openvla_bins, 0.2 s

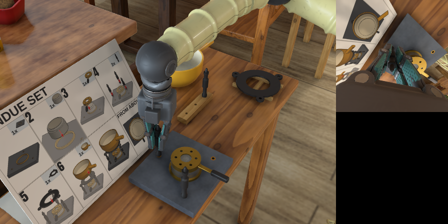R -24 66 954, 0 75 66, 97 17 -19, 14. Camera 770, 0 -75 -66

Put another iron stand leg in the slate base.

128 130 130 128 128 128 0
